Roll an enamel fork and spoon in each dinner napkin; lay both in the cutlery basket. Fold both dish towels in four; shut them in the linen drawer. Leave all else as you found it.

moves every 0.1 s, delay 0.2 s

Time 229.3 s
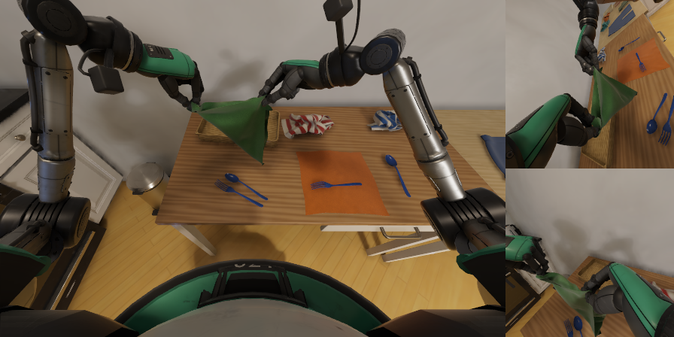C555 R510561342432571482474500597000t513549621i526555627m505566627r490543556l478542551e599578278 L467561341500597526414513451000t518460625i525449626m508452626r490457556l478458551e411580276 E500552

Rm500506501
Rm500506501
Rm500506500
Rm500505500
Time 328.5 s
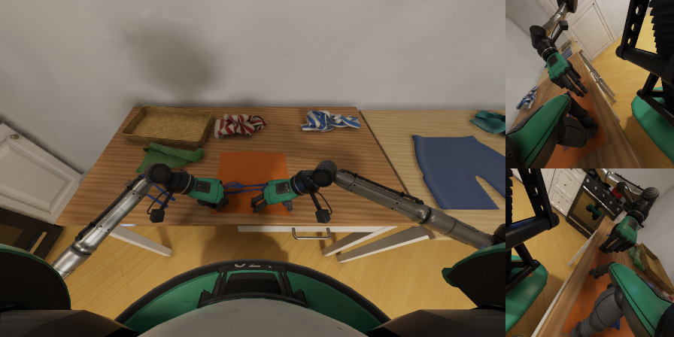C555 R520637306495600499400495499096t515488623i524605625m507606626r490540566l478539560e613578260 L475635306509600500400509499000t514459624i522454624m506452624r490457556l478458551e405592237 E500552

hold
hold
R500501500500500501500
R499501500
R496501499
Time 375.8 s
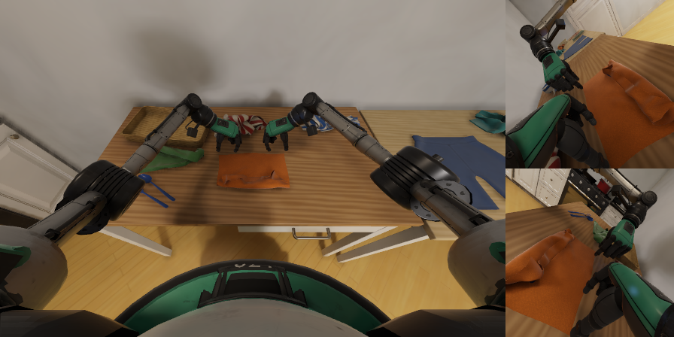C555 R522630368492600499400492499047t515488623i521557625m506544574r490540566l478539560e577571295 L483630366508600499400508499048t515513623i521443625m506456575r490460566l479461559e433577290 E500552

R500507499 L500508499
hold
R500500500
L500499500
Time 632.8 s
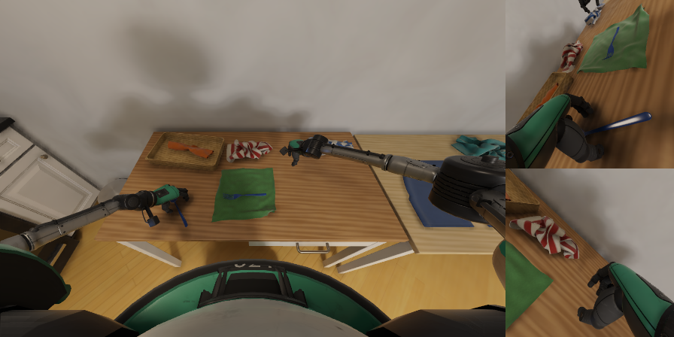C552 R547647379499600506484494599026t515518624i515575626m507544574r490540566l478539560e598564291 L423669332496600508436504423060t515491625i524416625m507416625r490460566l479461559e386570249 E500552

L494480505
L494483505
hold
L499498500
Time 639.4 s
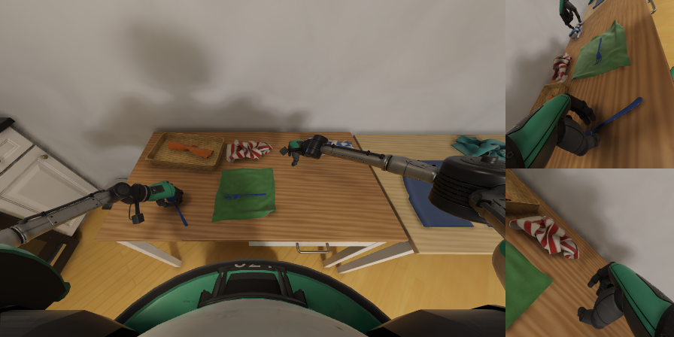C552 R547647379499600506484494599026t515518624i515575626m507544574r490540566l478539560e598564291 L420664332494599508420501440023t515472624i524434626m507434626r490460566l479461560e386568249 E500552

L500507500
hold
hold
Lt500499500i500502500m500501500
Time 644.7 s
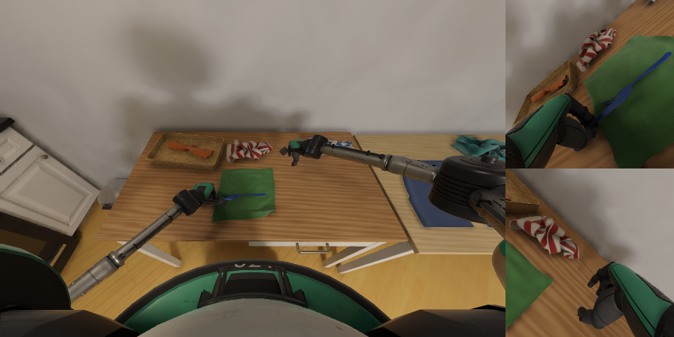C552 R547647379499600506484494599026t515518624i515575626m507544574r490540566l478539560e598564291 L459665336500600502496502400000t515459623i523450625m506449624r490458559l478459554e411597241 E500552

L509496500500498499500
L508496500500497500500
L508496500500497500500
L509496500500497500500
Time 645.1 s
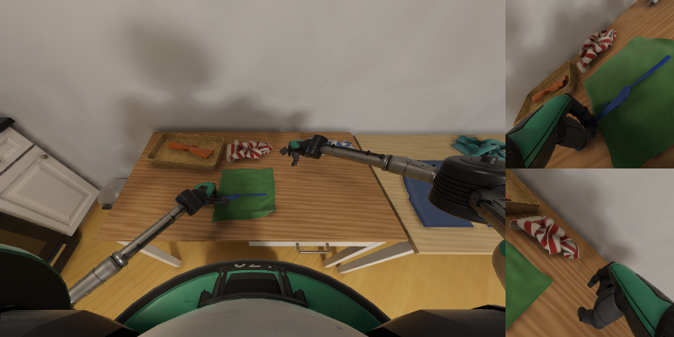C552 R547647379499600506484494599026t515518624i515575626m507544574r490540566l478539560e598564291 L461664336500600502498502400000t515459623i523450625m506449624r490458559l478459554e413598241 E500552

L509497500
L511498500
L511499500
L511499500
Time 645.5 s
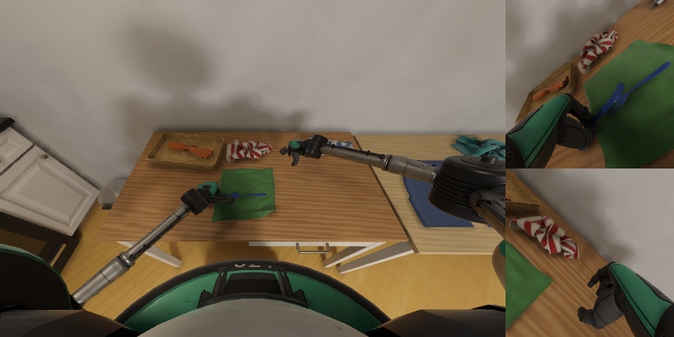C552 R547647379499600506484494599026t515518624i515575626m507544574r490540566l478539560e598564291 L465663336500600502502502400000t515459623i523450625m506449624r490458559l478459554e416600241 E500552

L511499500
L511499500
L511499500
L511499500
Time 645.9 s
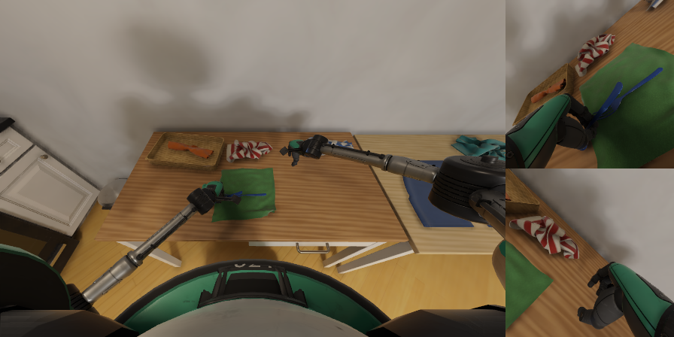C552 R547647379499600506484494599026t515518624i515575626m507544574r490540566l478539560e598564291 L469663336500600502502502400000t515459623i523450625m506449624r490458559l478459554e419601242 E500552

L511500501
L511500501
L511500500
L510499500
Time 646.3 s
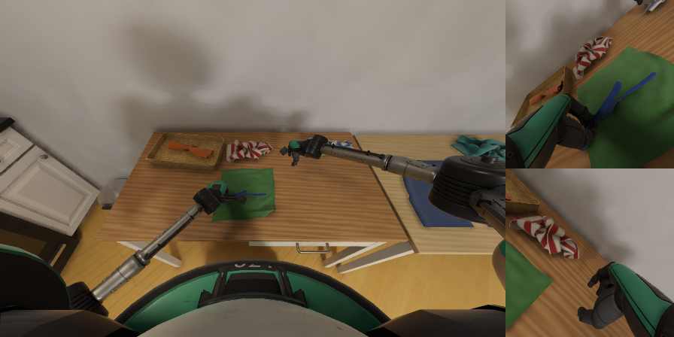C552 R547647379499600506484494599026t515518624i515575626m507544574r490540566l478539560e598564291 L474662336500600502502502400000t515459623i523450625m506449624r490458559l478459554e422602243 E500552

L507499500
hold
hold
hold
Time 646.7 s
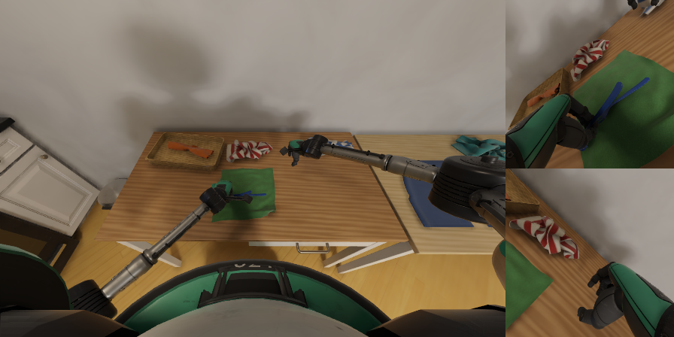C552 R547647379499600506484494599026t515518624i515575626m507544574r490540566l478539560e598564291 L478662336500600502502502400000t515459623i523450625m506449624r490458559l478459554e425603244 E500552

L504500500
L509500500
L512500500
L512499500
L511499501
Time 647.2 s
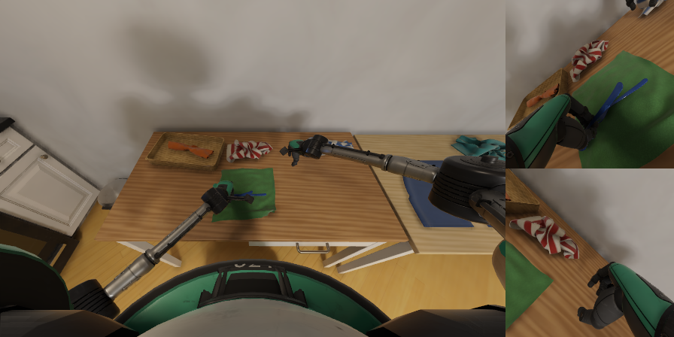C552 R547647379499600506484494599026t515518624i515575626m507544574r490540566l478539560e598564291 L479663336500600502502502400000t515459623i523450625m506449624r490458559l478459554e427604244 E500552

L511499501
L511499501
L511500501
L511500501
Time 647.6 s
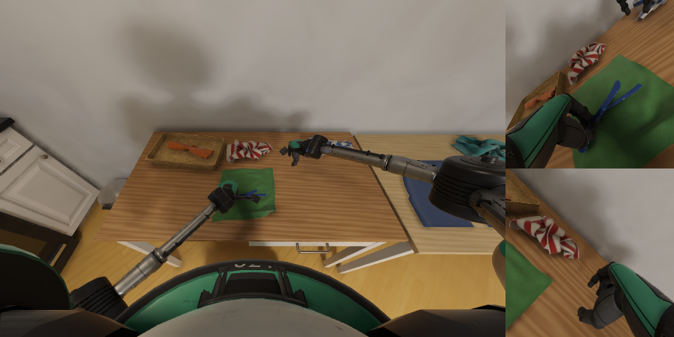C552 R547647379499600506484494599026t515518624i515575626m507544574r490540566l478539560e598564291 L484662337500600502502502400000t515459623i523450625m506449624r490458559l478459554e430604246 E500552

L511500501e505500505
L509502501500499499500
L506504501500497499500
L504505501500496500500
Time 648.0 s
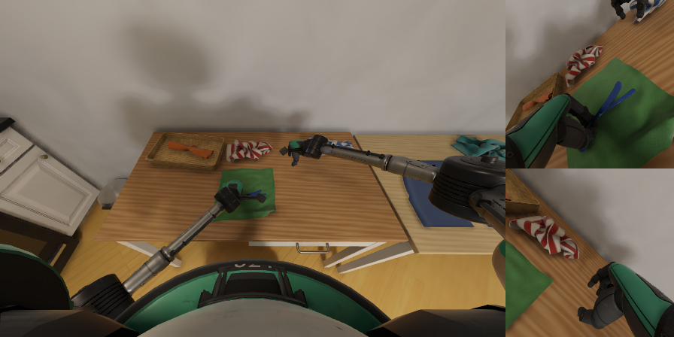C552 R547647379499600506484494599026t515518624i515575626m507544574r490540566l478539560e598564291 L489663337500600502502502400000t515459623i523450625m506449624r490458559l478459554e433605247 E500552

L504505501500496500500
L505506500500496500500
L505505500500496500500
L503505500
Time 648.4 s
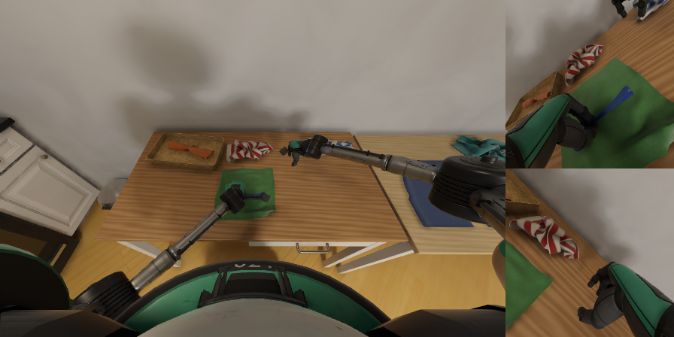C552 R547647379499600506484494599026t515518624i515575626m507544574r490540566l478539560e598564291 L491665338501600502507502400000t515459623i523450625m506449624r490458559l478459554e436606248 E500552

L502505501t501497499
L501505500m500501500
L501504499i499503499r500500499e497499504
L501503499t501496499l501500499e496499505
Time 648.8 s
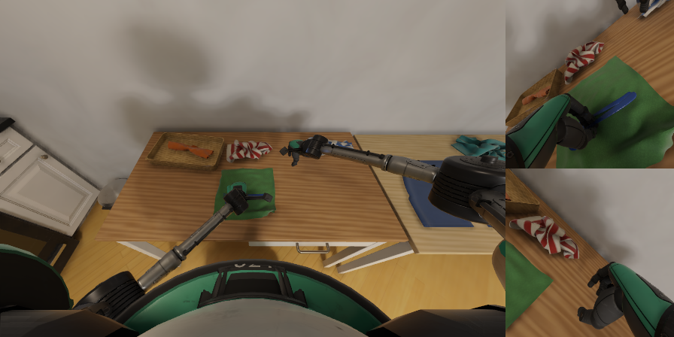C552 R547647379499600506484494599026t515518624i515575626m507544574r490540566l478539560e598564291 L492667338501600502510502401000t515459623i523450625m506449624r490458559l478459554e439606248 E500552

L500501500
Lm500502499
Lr500499499l500499499
hold
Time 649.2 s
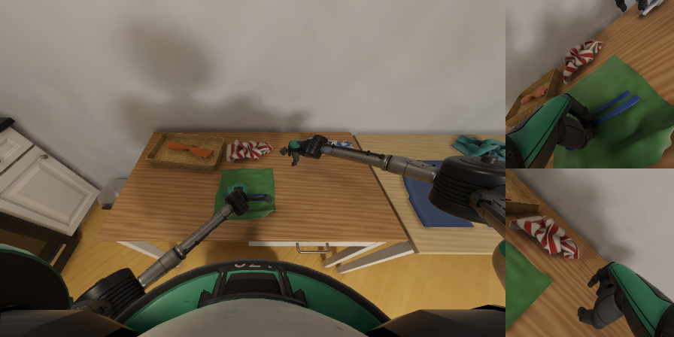C552 R547647379499600506484494599026t515518624i515575626m507544574r490540566l478539560e598564291 L493668338501600502510502401000t515459623i523450625m506450624r490458558l479460553e438606249 E500552

Lt500499500i500499500m500498500r500500501l500500501
Lt500506501i501490501m501492501l500500503
Lt500510501i501487501m501488501r500502507l500501504
L500500500t500510501i500489500m500489501r500500504l501503504
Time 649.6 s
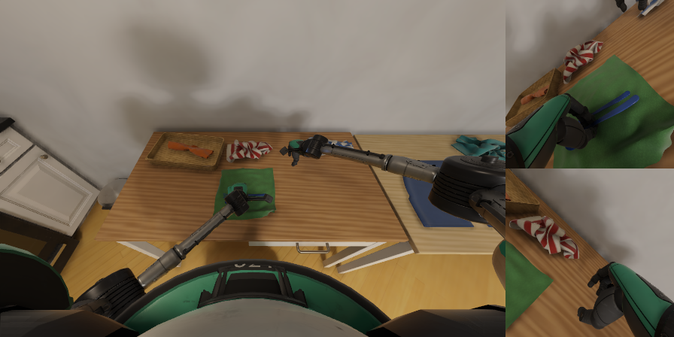C552 R547647379499600506484494599026t515518624i515575626m507544574r490540566l478539560e598564291 L493668338501600502510502401000t515459623i523449625m506449624r490458558l478459553e438606249 E500552

Lr500500504l501502503
Lr500500502l501501503
Lr500501503
Lr500500502
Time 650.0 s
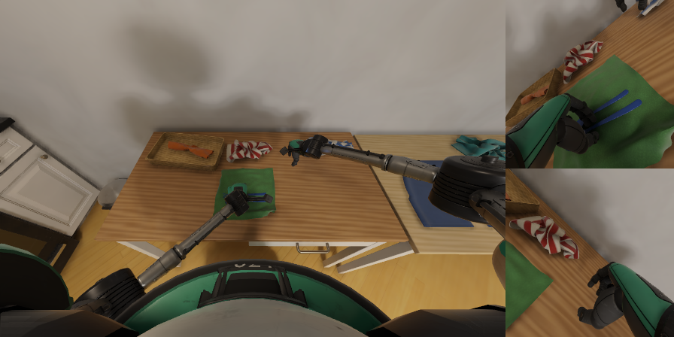C552 R547647379499600506484494599026t515518624i515575626m507544574r490540566l478539560e598564291 L493668338501600502510502401017t515469624i524437626m506437625r490459564l479461558e438606249 E500552

Lr500501501l500500501
hold
L500498500
L500496500
L499492500
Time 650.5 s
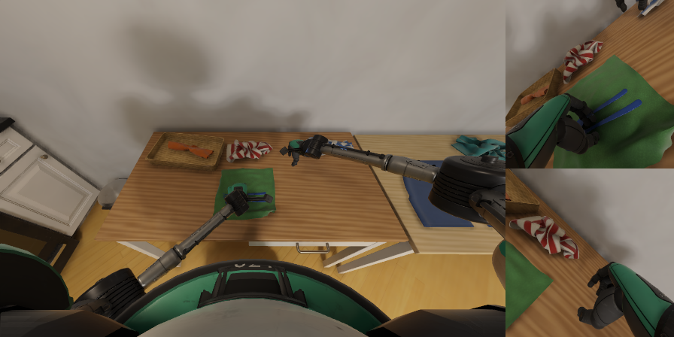C552 R547647379499600506484494599026t515518624i515575626m507544574r490540566l478539560e598564291 L493668338501600502510502401018t515469624i524437626m506437625r490460566l479461560e438606249 E500552

L499488499
L499482499
L500479499
L500485500
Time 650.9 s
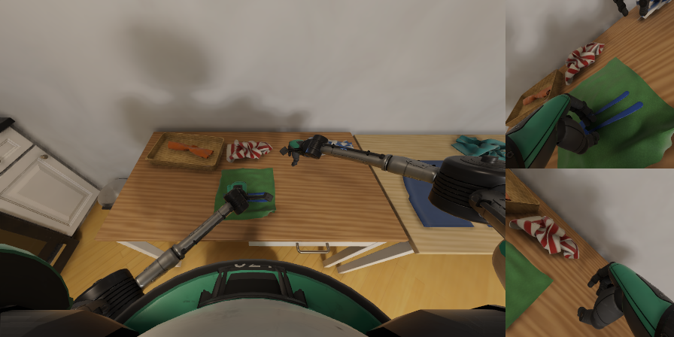C552 R547647379499600506484494599026t515518624i515575626m507544574r490540566l478539560e598564291 L492664338501600502510502401018t515469624i524437626m506437625r490460566l479461560e437605249 E500552

hold
hold
hold
R498496490500493500500 L492494497500507500500
R497491479500486500500 L484488494500515500500
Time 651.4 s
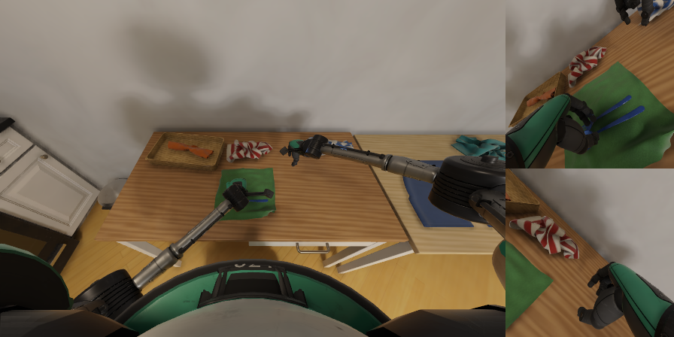C552 R547647379499600506484494599026t515518624i515575626m507544574r490540566l478539560e598564291 L492660338501600502510502401018t515469624i524437626m506437625r490460566l479461560e437605249 E500552

R496489474499482500500 L479484492500519500500
R495489474499481500500 L480484491500520500500
R495490474499481500500 L481485491500520500500
R495489475499482500500 L481485492500520500500
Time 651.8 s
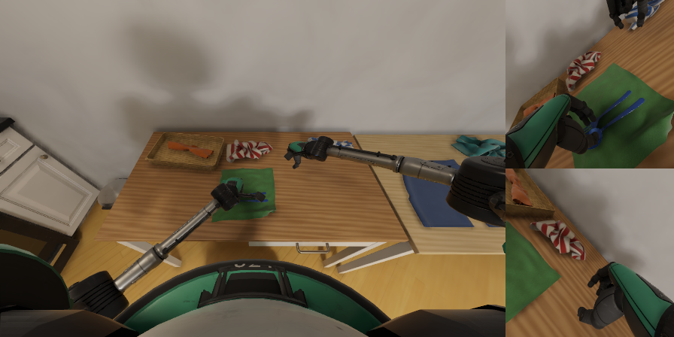C552 R546644373498600506469494595026t515518624i515575626m507544574r490540566l478539560e604561288 L487656336501600502493502400018t515469624i524436626m506437625r490460566l479461560e427603248 E500552

R495489475498482500500 L481485493500520500500
R495489475498482500500e511479496 L480485493500519500500e461474506
R496490475499481500500 L481485493500519499500e464472506
R495490475499481500500 L482486492499519499500
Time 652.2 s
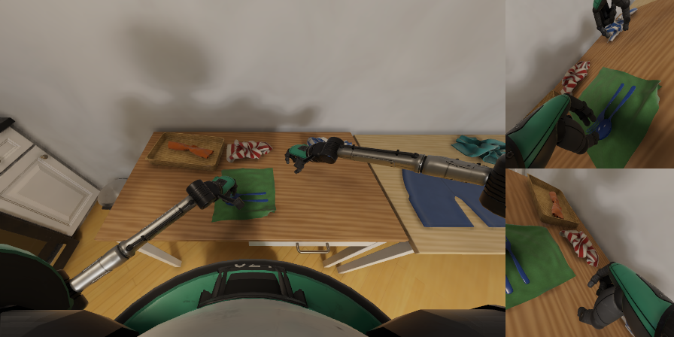C552 R544640362498600504446495584026t515518624i515575626m507544574r490540566l478539560e610555285 L480650332501600502465503406018t515469624i524436626m506437625r490460566l479461560e411596247 E500552

R492491476499482500500 L485487493499519500500
R490493478499484499500 L488487494500520500500
R489494479499484499500 L490487494500520500500
R489493480499484499500 L491488494499519500500
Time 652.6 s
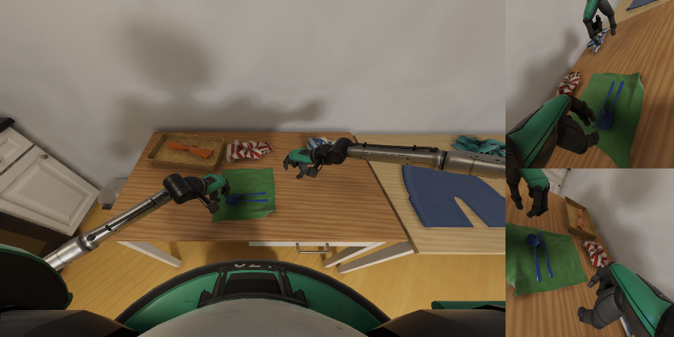C552 R542637352497600503426496567026t515518624i515575626m507544574r490540566l478539560e614548284 L473644329501600502442502419018t515469624i524436626m506437625r490460566l479461560e398585250 E500552

R488493480499484500500 L492489493499519500500
R488493481499484500500 L493488493499519500500
R489494480499484500500 L493488493499519500500
R490493480499484499500 L493488493500519500500
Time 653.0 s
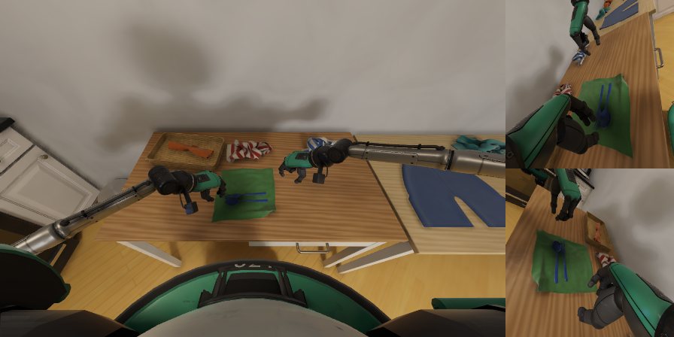C552 R538634344498600502413498549026t515518624i515575626m507544574r490540566l478539560e615547283 L469639326501600502422502438018t515469624i524436626m506437625r490460566l479461560e391576252 E500552

R490493480499485499500 L492489493500519500500
R489493480500485500500 L493490493499519500500
R489494480499484500500e499498502 L492489493499519501500
R489494480499484499500 L492489492499520501500
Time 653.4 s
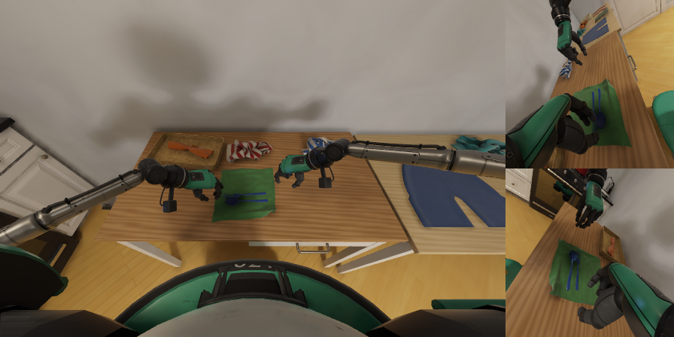C552 R533631336499600501404499529026t515518624i515575626m507544574r490540566l478539560e615547282 L466634323501600502408502461018t515469624i524436626m506437625r490460566l479461560e388570254 E500552

R488494480499484499500 L492489493500520500500
R489494481500486500500 L493490494500518500500
R493496488500491500500 L495493496500511500500
hold
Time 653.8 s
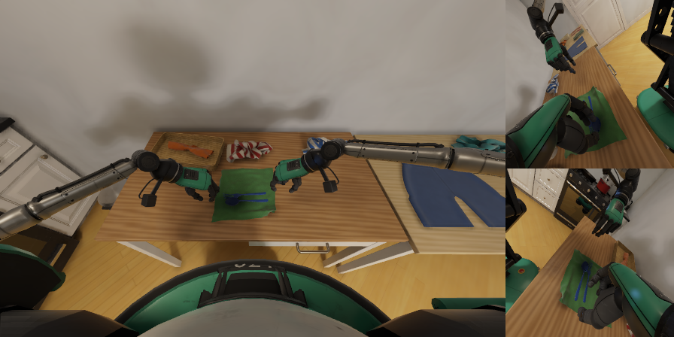C552 R529629327500600500400500506026t515518624i515575626m507544574r490540566l478539560e615547283 L463630320501600501401501488018t515469624i524436626m506437625r490460566l479461560e387568255 E500552

R500500499 L500499500
hold
L500500500
R499505500e500512498 L500504500e501506501
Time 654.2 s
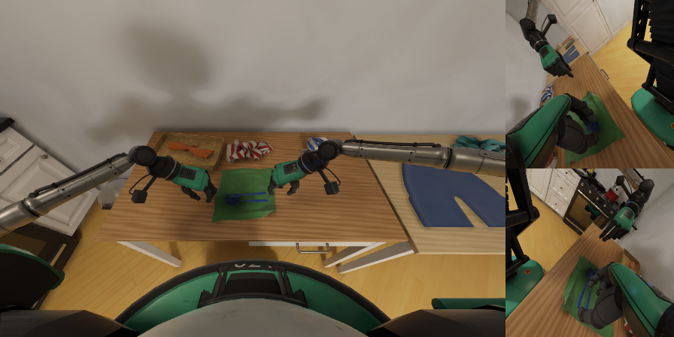C552 R527628324500600500400500498026t515518624i515575626m507544574r490540566l478539560e614547284 L462628319501600501400501498018t515469624i524436626m506437625r490460566l479461560e387567256 E500552

R498512500e501528494 L500511500e502515500
R499520499e501542491 L500520500e503526499
R500524500e501545490 L500525500e503530498
R501529500e500546491 L500529500499500501500e504531499
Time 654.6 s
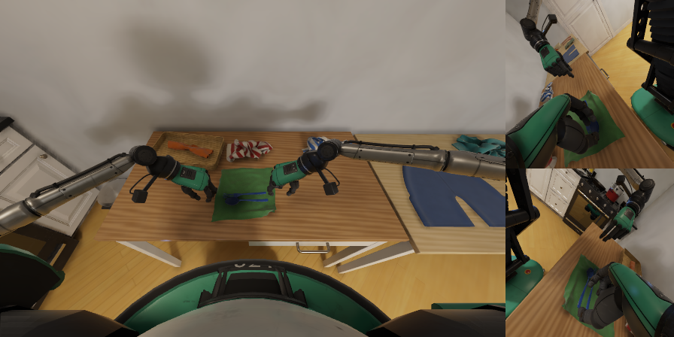C552 R527629324500600500400500498026t515518624i515575626m507544574r490540566l478539560e614550283 L462628319501600501400501498018t515469624i524436626m506437625r490460566l479461560e387568256 E500552

R500526500500500500500e499539494 L500526500e502528499
R500522500e500533496 L500522500500500500500e501525499
R500519500e500531497 L500519500e500523499
R500520500e500532496 L500520500e500524499
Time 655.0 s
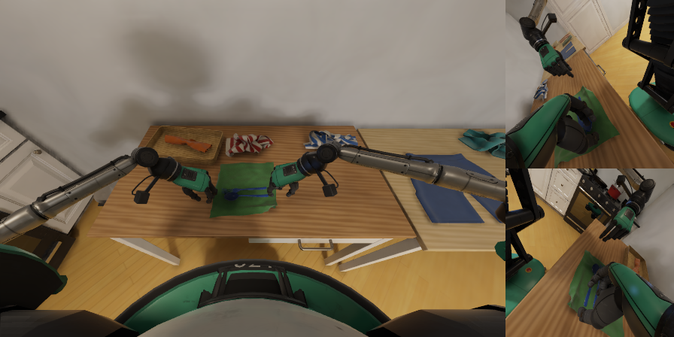C553 R527631323500600500400500498026t515518624i515575626m507544574r490540566l478539560e614559278 L462630318500600500400500498018t515469624i524436626m506437625r490460566l479461560e389571255 E500552

R500520500500500500500e500532497 L500520500e500524500
R500521500e499533497 L500522500e500525500
R500521500e499534496 L500521500e500524500
R500517500e500533495 L500516500e499523500
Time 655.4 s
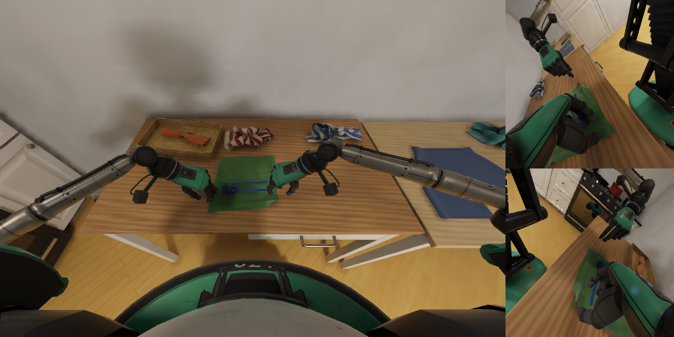C553 R527630322500600500400500498026t515518624i515575626m507544574r490540566l478539560e615562275 L462630317501600500400501498018t515469624i524436626m506437625r490460566l479461560e389572253 E500552

R500509500e500526496 L500508500e499517500
R500502500e499515497
hold
hold
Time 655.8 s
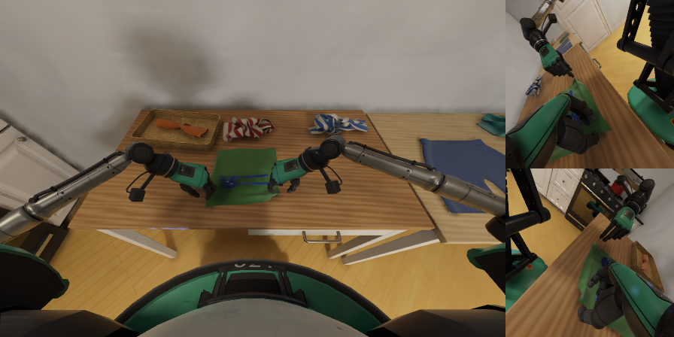C555 R527627320500600499400500498026t515518624i515575626m507544574r490540566l478539560e615566271 L462627315501600500400501498018t515469624i524436626m506437625r490460566l479461560e388571250 E500552

hold
hold
Lt500501500i500498500m500501500
Lt499510502i499488502m500508494
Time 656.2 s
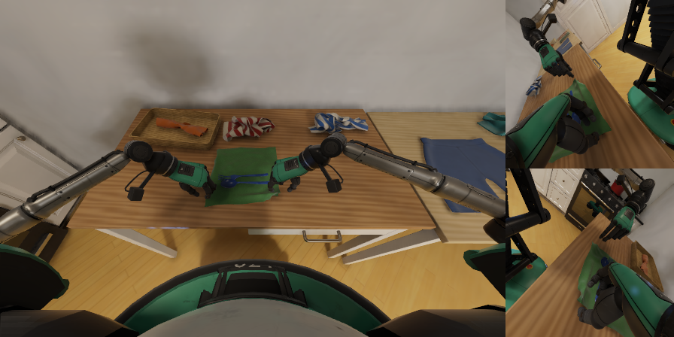C555 R527627320500600500400500498026t515518624i515575626m507544574r490540566l478539560e614567271 L462627315501600500400501498018t515469624i524436626m506437625r490460566l479461560e388572251 E500552

Lt500525502i498473502m499518477
Lt500536499i496465499m500517462
Lt501533497i494471496m500509461
Li494483496m501503476
hold
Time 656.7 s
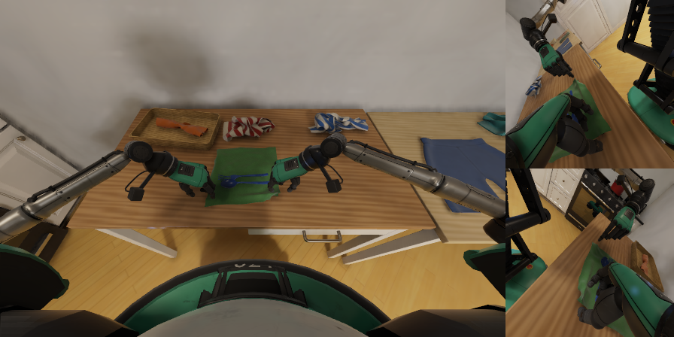C555 R527627320500600500400500498026t515518624i515575626m507544574r490540566l478539560e614567271 L462627315501600500400501498044t515491626i522411628m505454602r490460566l479461560e388572250 E500552

Lm500501494
hold
R499502500t500499500i500501500 L501502499t499491501i499506502
R498505500 L502506499t499485501i499511502
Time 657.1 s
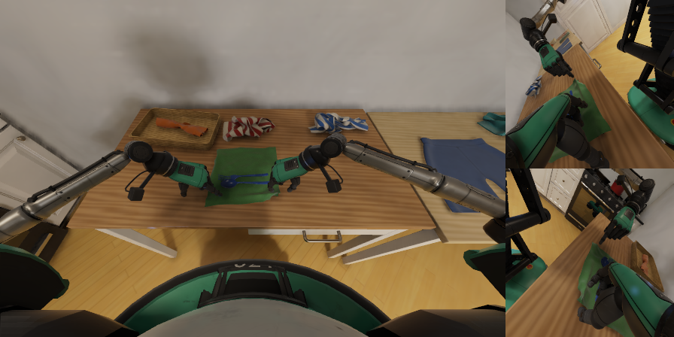C555 R527627320500600499400500498026t515518624i515575626m507544574r490540566l478539560e614567271 L462627315501600500400501498071t515512623i516394624m506457577r490460566l479461560e388572250 E500552

R497508501 L503509499t500485501i500511502
R496509501 L503510499t500488500i500512500
R496508501 L504510499t500488500i500510500
R496508500 L504510499t500487500i500509500
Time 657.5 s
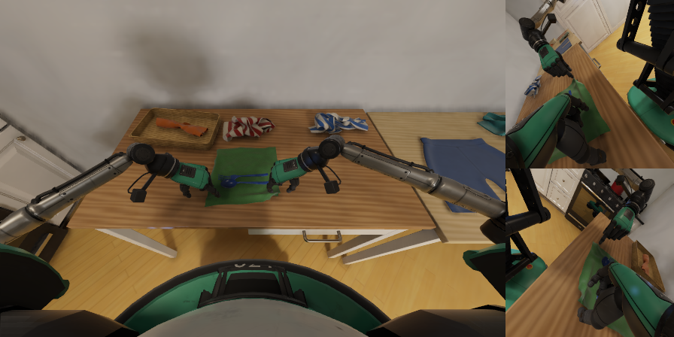C555 R526628320500600499400500498027t515518624i515576626m507544574r490540566l478539560e614568271 L462629314501600500400501498053t515498624i515404626m506457574r490460566l479461560e389573250 E500552

R496507500 L504510499500501501500t500494500i500510500
R496507500 L504510499t500497500i500510500
R497506501501500500500 L503507500t500498500i500503500
L502503499i500504500
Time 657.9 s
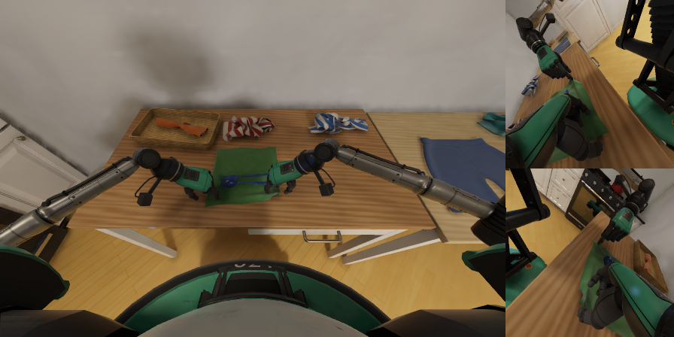C555 R524632320500600499400500498028t515517624i515576626m507544574r490540566l478539560e612570272 L464633314500600500400500499034t515485625i515416626m506457574r490460566l479461560e391575251 E500552

Lt500501500
Lt500497500i500508499m500500499r500499499l500499499
L500500500t500499500i500501500m501500500r500499500l500499500
R500501500 L500502500
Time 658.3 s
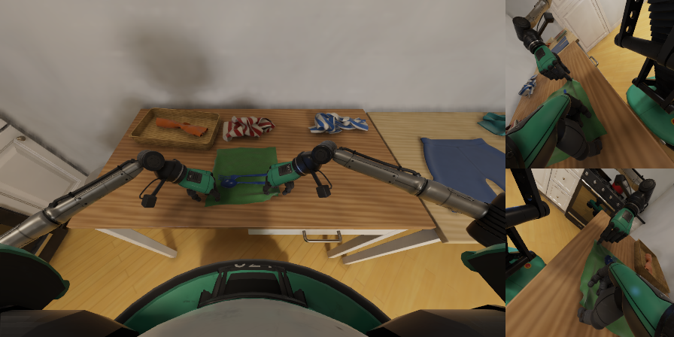C555 R524633320500600500400500498028t515517624i515576626m507544574r490540566l478539560e611570272 L465635314500600500400500499029t515484625i515423626m506457574r490460566l479461560e391576251 E500552

R500504500 L501504500r500500501l500500501
R499506500 L501506500
R500507500 L501506500
R500507500 L500505500
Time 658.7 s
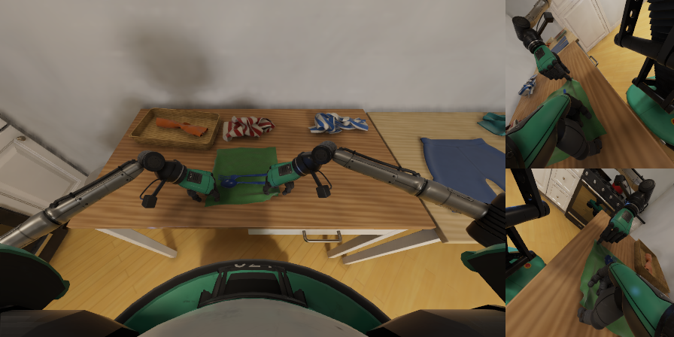C555 R524634320500600500400500498028t515517624i515576626m507544574r490540566l478539560e611571272 L465636314500600500400500499027t515483625i515424626m507457574r490459566l479460560e392576251 E500552

R500507500 L500505501
R500507500 L501505501
R501508500 L501505500
R501506500 L500504500
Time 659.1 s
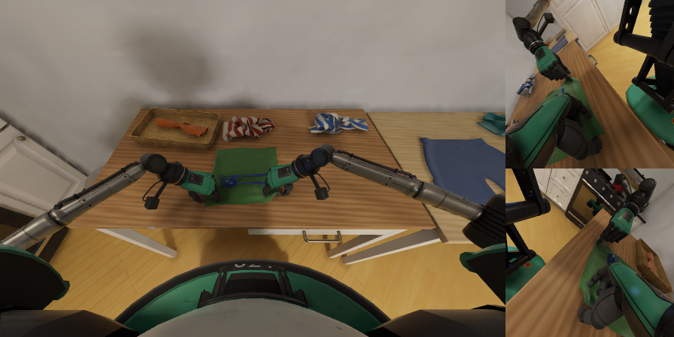C555 R524637320500600500400500498028t515517624i515576626m507544574r490540566l478539560e610572272 L465638314500600500400500499027t515483625i515424626m507457574r490459566l479461560e392577251 E500552

L500502500
R500501500
hold
Li499499500
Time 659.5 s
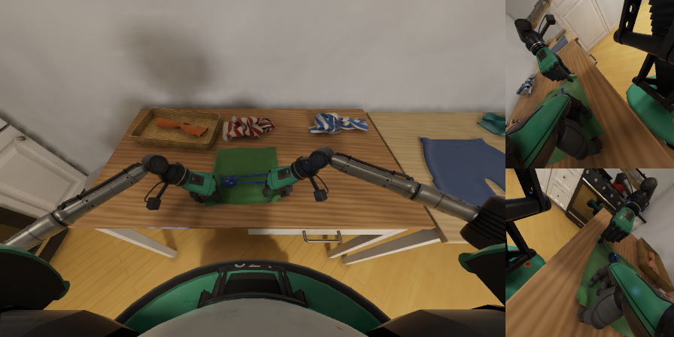C555 R524639321500600500400500498028t515517624i515576626m507544574r490540566l478539560e610573272 L465639315500600500400500499027t515483625i515425626m507457574r490459566l479461560e393578251 E500552

R500501499t500505500i500495500 Lt500494500i500506500
R500502498 L499503500
R501502497i500495500 Li500506500
R501502496t500504500i500494500 Lt500495500i500507500m499500500
R501502497i500494500 Lt500495500i500507500
Rt500503500i501494500 Li500508500
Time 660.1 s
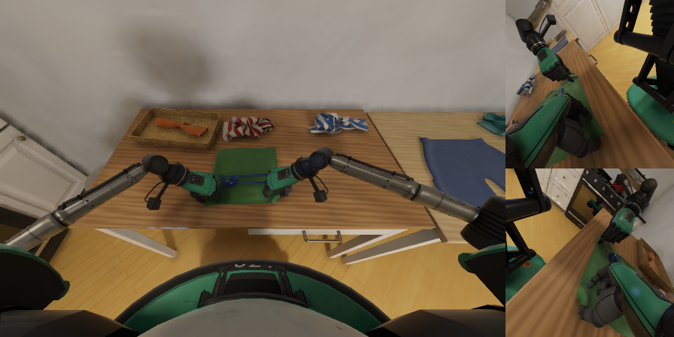C555 R524639320499600501400499498022t515522624i515573626m507544574r490540566l478539560e610573271 L466639315501600500400501499020t515478625i515427626m507457574r490459566l479461560e393578251 E500552

Rt500503500i501493499 Lt500495500i501509499
Rt500503500i501492499 Lt500495500i501510499
Rt499504500 Lt500495500i501511499
Ri500494500 Lt500495500
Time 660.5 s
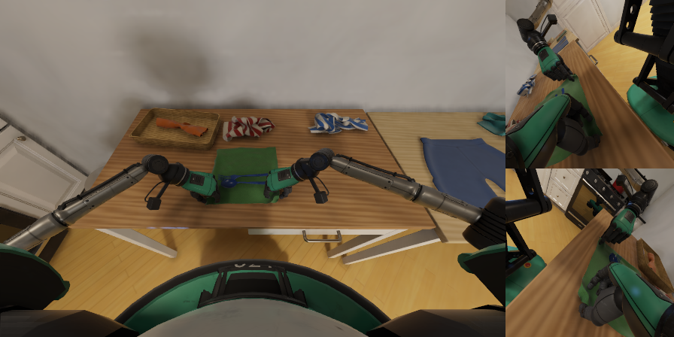C555 R523639319499600501400499498017t515525624i515570626m507544574r490540566l478539560e611572271 L466639315501600500400501499014t515473625i515431627m506457574r490459566l479461560e393578251 E500552

Rt500504500i500495500 Lt500495500i501510499
Rt500504500i500494500 Lt500495500i501505499
Rt500504500i501493499 Lt500495500
Rt500504500i501492499 Lt500495500
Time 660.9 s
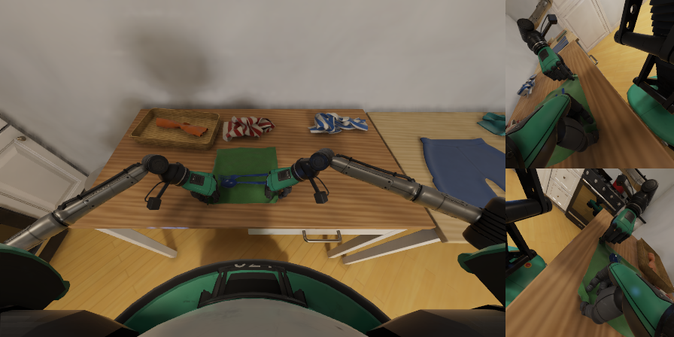C555 R523639319499600500400499498011t515529624i515565626m507544574r490540566l478539560e610572271 L466639315501600500400501499005t515467625i515436627m506457574r490459566l479461560e393578251 E500552

Rt500504500i501491499 Lt500495500
Rt500504500i501495499 Lt500495500
Rt500504500i501497499 Lt500494500
Rt500504500 Lt500494500
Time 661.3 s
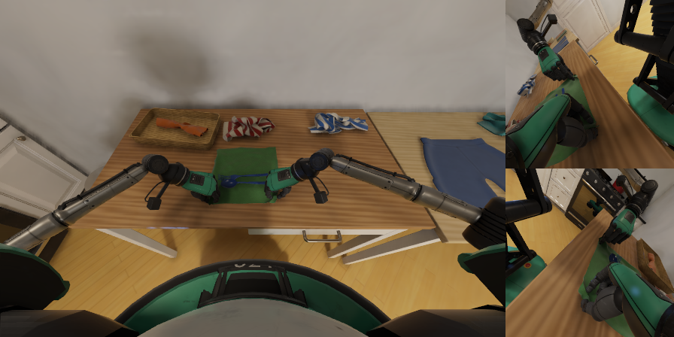C555 R523639319499600500400499498005t515533624i515563627m507544574r490540566l478539560e611572271 L466639315501600500400501499000t515461625i515436627m506457574r490459566l479461560e393578251 E500552

R502502500t500504500
R502501499t500504500 L497502499t500495498i502513497r500500499l500500499
R501498500t500504500 L497500500t501488495i503520494m500500497r500500497l500500497
R501495501t500504500 L498496501t501483493i504525492l501500497
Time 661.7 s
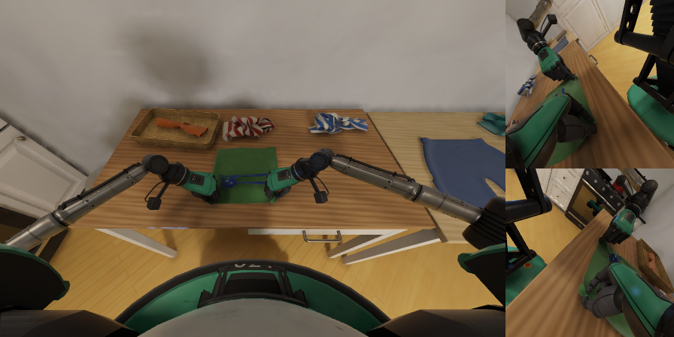C555 R523639319499600501400499498001t515538624i515563626m507544574r490540566l478539560e610572271 L466639315501600500400501499000t515455625i515436627m506457574r490459566l479461560e393578251 E500552

R500492502t500505500 L499493502t502482493m500500497r500500497
R500491501t500505500 L500491501m500500497r500500497l501499498
R500491501 L500491501m500500497l501500498
R500491502t500502499i500497499 L500490502t502481493i504522492m500500497r500500497l500500498
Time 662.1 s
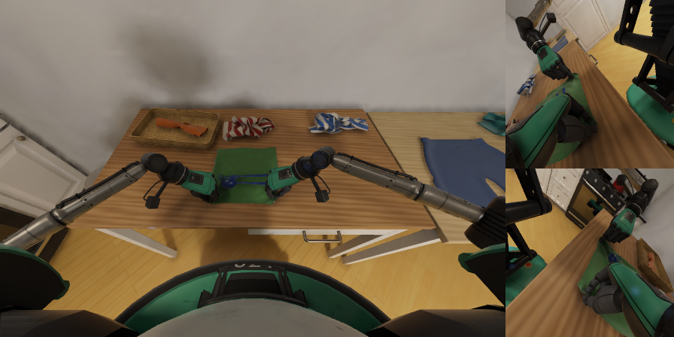C555 R524637319500600500400500498000t515543625i516560626m507544574r490540566l478539560e611572271 L465637315500600500400500499000t515455625i516441626m506456571r490459563l479461557e393577251 E500552

R500493502t501507497i501490497m500500498r500501498l501500498 L500492502m500500497r500500497l500500498
R500496501t501513494i502484495m500500497r500500497 Lm501500497l500500498
Rt502516493i503483494m500500497l501500497 Lt498480492m501500497r499499497l500499498
Rm500500497r500500497l501500497 Li496521491m500500497l500499498
